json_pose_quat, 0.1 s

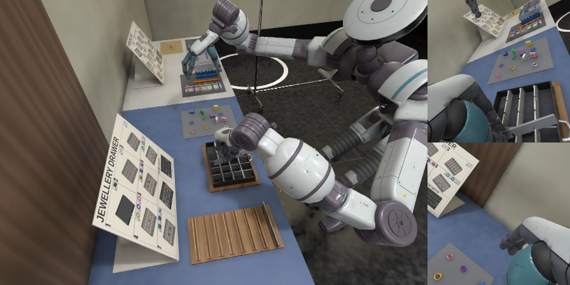R 746 -274 234, 0 0 -100, 100 0 0, 119, tips 21 -14 152, 30 130 154, 6 130 155. L 768 107 77, 2 -6 -100, -38 92 -7, 0, tips 22 -50 153, 25 -67 154, 9 -56 78. Base. Camera 966 719 742, -17 -71 -68, -96 28 -5
{"right": {"position": [0.746, -0.274, 0.234], "rotation": [0.001, 0.707, 0.707, -0.001], "gripper": 0.119, "thumb": [0.021, -0.014, 0.152], "index": [0.030, 0.130, 0.154], "middle": [0.006, 0.130, 0.155]}, "left": {"position": [0.768, 0.107, 0.077], "rotation": [0.005, -0.193, 0.981, -0.034], "gripper": 0.000, "thumb": [0.022, -0.050, 0.153], "index": [0.025, -0.067, 0.154], "middle": [0.009, -0.056, 0.078]}, "base": [0.000, 0.000, 0.000]}

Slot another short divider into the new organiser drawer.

{"right": {"rotation": [0.000, 0.707, 0.707, 0.000], "thumb": [0.021, -0.013, 0.152]}, "left": {"position": [0.770, 0.066, 0.077], "rotation": [0.005, -0.106, 0.994, -0.039], "thumb": [0.023, -0.060, 0.150], "index": [0.027, -0.058, 0.151], "middle": [0.009, -0.055, 0.079]}}
